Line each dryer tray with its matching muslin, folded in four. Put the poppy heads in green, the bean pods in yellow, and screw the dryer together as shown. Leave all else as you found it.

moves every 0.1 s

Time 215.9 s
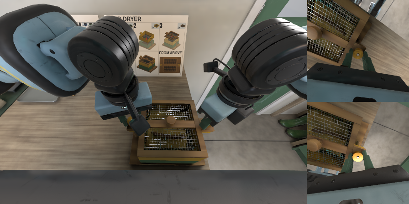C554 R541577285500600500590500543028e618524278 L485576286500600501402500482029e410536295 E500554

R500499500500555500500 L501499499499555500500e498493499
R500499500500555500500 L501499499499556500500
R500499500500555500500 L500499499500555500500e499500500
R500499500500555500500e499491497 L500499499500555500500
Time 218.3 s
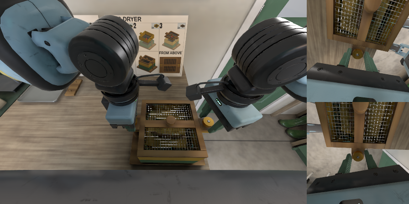C554 R541577284500600500465500594039e617530280 L485576285500600500509500400039e408521292 E500554

R500500500500444500500 L500500501500444500500
R500500500500444500500e499507502 L500500500500444500500
R500500500500445500500 L500500499500445500500
R500500500500444500500e499505501 L500500499500444500500e500485495
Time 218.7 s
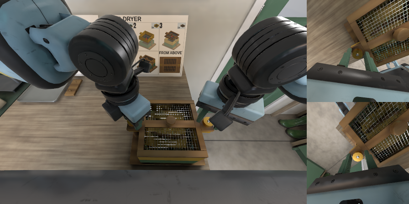C554 R541576284500600500407500537039e617533280 L485576285500600500580500440039e408517291 E500554

R500500500500443500500 L500499500500444500500
R500500500500445500500 L500500500500445500500
R500500501500445500500e500505501 L500500500500445500500
R500500501500445500500 L500500500500444500500
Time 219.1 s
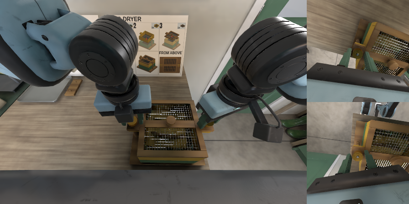C554 R541577285500600500410500456039e616536281 L485576285500600500598500519039e409512289 E500554

R500500500500444500500 L500500500500444500500e501485494
R500501499500444500500 L500500500500444500500
R500500499500454500461 L500499500500454500461
R500500500500475500500 L500500501500476500500
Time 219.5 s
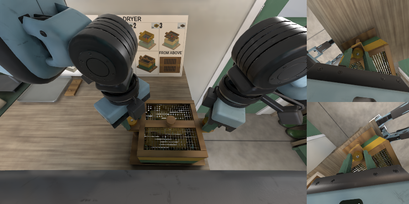C554 R541576285501600500461500408029e616539282 L485576285500600500562500579029e409506287 E500554

hold
R500500500500501500500 L500500501501501500500
R500500500500504500500e502497499 L500500501501503500500
Re502497499
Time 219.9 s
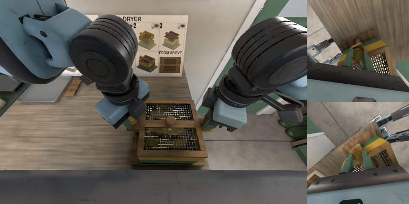C554 R541576285501600500461500408027e616539282 L485576285500600500561500579027e410506287 E500554

hold
hold
R500501500500523500500 L500500501500523500500
R500501500500546500500 L500500501500546500500e497510504
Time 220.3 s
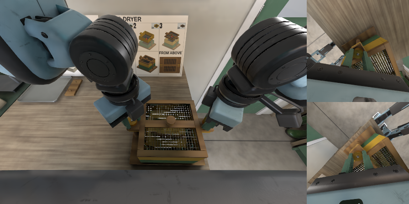C554 R541576285501600500441500419027e616538282 L485576285500600500578500563027e409507287 E500554

R500501500500554500500 L500500501500554499500
R501501500500554501500e504492496 L500500501500555500500
R500501500500555500500 L501500501500556500500
R500501500500555500500 L501500501500556499500e499513504
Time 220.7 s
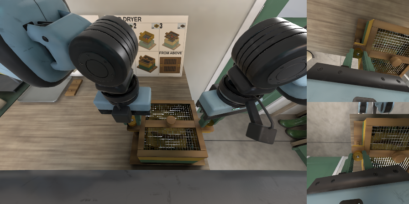C554 R541577285500600500401500488027e617535281 L485576285500600500599500486027e409513290 E500554

R500501500500554500500 L501500501500555500500
R500501500500554500500e502492498 L502500501500555500500
R500501500500555500500 L502500501500555499500
R500501500500556500500 L502500501500556500500e500511504
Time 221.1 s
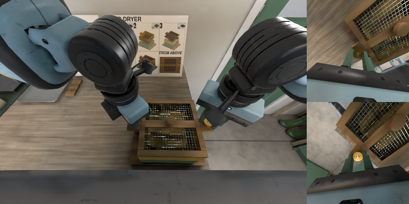C554 R541577285500600500423500564027e617532280 L485576285500600500558500419027e408518291 E500554

R500501500500555500500 L502500501500555500500
R500501500500554500500 L502500501500555500500
R500501500500554500500e501492498 L502500500500556500500e501510503
R500501500500555500500 L502500500499556500500
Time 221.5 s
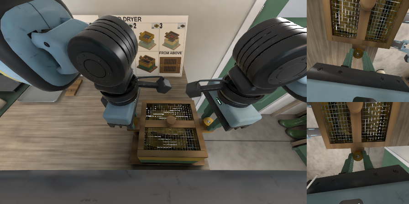C554 R541577284500600500493500600027e618529279 L485576285500600500480500402027e408523292 E500554

R500501500500555500500 L502500499499556500500
R500501500500555500500e500492498 L502500499500555500500e502510503
R500501501500555500500 L502500499499555500500
R500501501500554500500 L502500499499555500500e502507502
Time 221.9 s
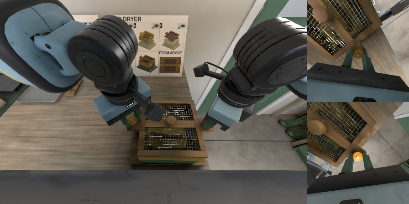C554 R541577285500600500568500573027e618526278 L485576286500600500415500447027e408527293 E500554

R500500501500555500500 L502500499500556500500
R500500501500555500500e499491498 L501500499500556500500
R500500501500556500500 L501499498500556500500
R500500501500555500500 L501499498500555500500
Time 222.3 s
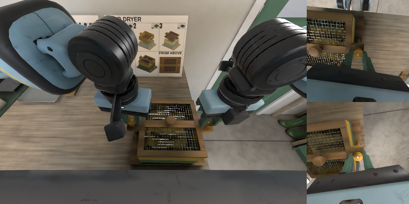C554 R541577284500600500600500499027e618523277 L485576286500600500403500526027e409531294 E500554

R500500501500555500500e499492498 L501500499500556500500e503507502
R500500501500554500500 L501500499500556501500
R500500501500555500500 L500500499500556500500
R500500501500551500515e499492498 L500500499500551500514
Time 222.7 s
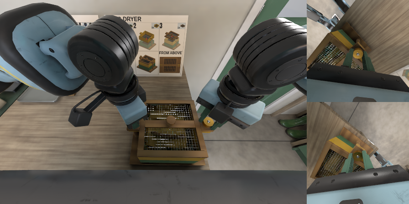C554 R541577285500600500569500427027e618520277 L485576285500600500453500588029e409535295 E500554

R500500501500533500512 L500499500500533500512
R500500500500510500500 L500500500500510500500
R500500500500481500500 L500500500500481500500
R500499500500457500500 L500500500500457500500e499492499
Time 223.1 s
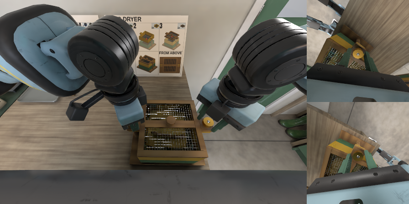C554 R541577285500600500570500428039e617519276 L485576285500600500452500587039e410536295 E500554

R500499500500446500500e500506502 L500500500500446500500
R500500500500445500500 L500500500500445500500
R500500500500444500500 L500499500500444500500
R501501500500445500500e500508502 L500501500500445500500e499491500
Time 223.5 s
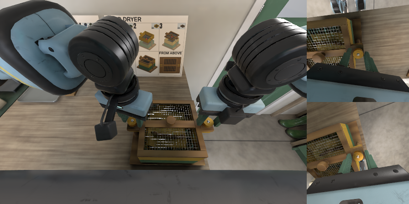C554 R541577285500600500600500503039e618523278 L485576285500600500403500523039e409532294 E500554

R501500500500445500500 L500500500500445500500
R500500500500445500500 L500500499500445500500
R499500500500445500500e499505502 L500500500500445500500e499489499
R500501500500445500500 L500500500500445500500
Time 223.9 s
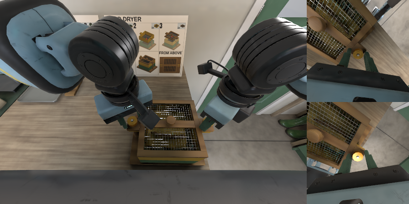C554 R541577285500600500566500575039e618526278 L485576285500600500417500445039e409528294 E500554

R500500500500445500500 L500499500500445500500
R500500500500445500500 L500500499500445500500e498491498
R500500500500445500500e499506502 L500500500500445500500
R500500500500445500500 L501500500500445500500
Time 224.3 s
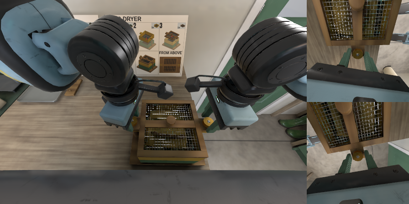C554 R541577284500600499489501599039e617529279 L485576285500600501485500401039e408523293 E500554

R500500500501445500500 L501500500500445500500e499490498
R500501500500445500500 L500500500500445499500
R500500500500445500500e499505502 L499500500500445500500e498487496
R500500500500445500500 L499500500499445500500
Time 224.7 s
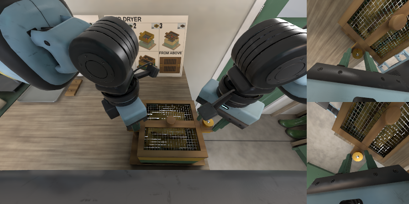C554 R541577285500600500420500560039e617532280 L485576285500600500562500421039e408519291 E500554

R500500500500444500500 L500500501500445500500
R500500500500445500500e499506501 L500500501500445500500e500488496
R500500501500445500500 L500500500500444500500
R500500500500445500500 L500499500500444500500
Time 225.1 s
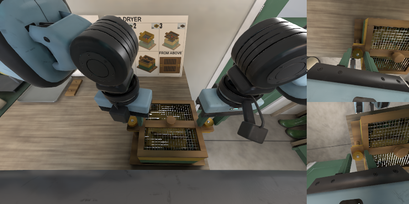C554 R541577285501600500402500482039e617535281 L485576285500600500600500492039e408514290 E500554

R500501500500445500500e500506501 L500500499500445500500e501486495
R500500500500444501500 L500500500500445500500
R500500499500445500500 L501500500500446500500
R500500499500449500461 L501500500500449500461e502487495
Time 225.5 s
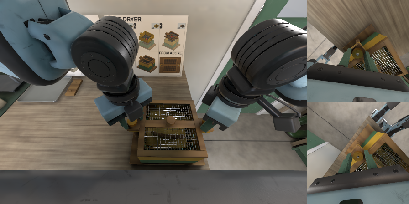C554 R541577285500600500446500416039e616538281 L485577285500600500575501567036e409509288 E500554

R500500500500467500500 L500500500500467500500
R500500500500487500500 L500499501501486499500
R500500500500499500500 L500500501501498499500
R500500500500503500500 L500500501501503500500
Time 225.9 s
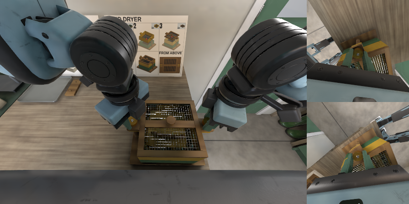C554 R541577285500600500463500407029e616539282 L485576285500600500560500580029e409506287 E500554

hold
hold
R500500500500523500500e501494499 L500500501500523499500
R500500500500546500500 L500500501500546499500
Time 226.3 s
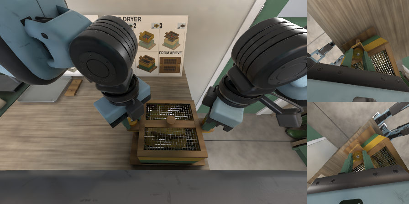C554 R541576285500600500441500419029e616538282 L485576285500600500577500564029e409507287 E500554

R500500500500554500500 L500500501500555500500e498512505
R500500500500554500500 L500499501500555500500
R500500500500555500500 L501499501500556500500
R500500500500555500500e501491498 L501499501500555500500e499511504
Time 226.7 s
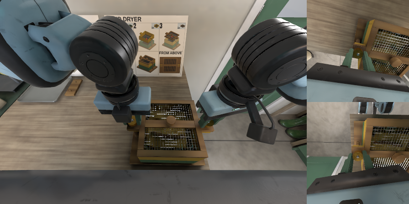C554 R541577284500600500401500486029e617536281 L485576285500600500599500487029e409513290 E500554

R500500500500556500500 L501499501500556499500
R500500500500555500500 L501499500500556499500
R500499500500555500500 L501499500500556499500e500510503
R500499500500555500500 L502499500500556499500
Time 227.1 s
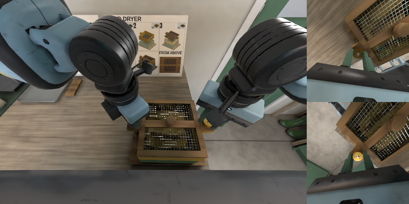C554 R541577284500600500423500563029e617533280 L485576285500600500558500419029e408518291 E500554

R500499500500555500500e500492499 L502499500500556499500
R499500500500555500500 L502499500500555499500
R499500500500555500500e501490498 L502499499500555499500
R500500500500555500500 L502499499500556500500e502509503
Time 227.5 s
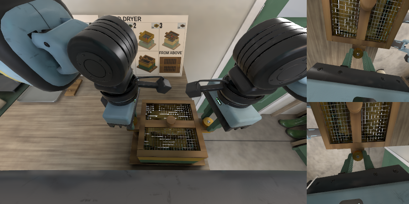C554 R541577284500600500494500600029e618529279 L484576285500600500481500402029e408523292 E500554

R500499500500555500500 L503499499500555500500
R500499500500555500500 L503499499499556500500
R500499500500554500500 L502499499499556499500e501510502
R499499500500555500500 L502499499499556499500
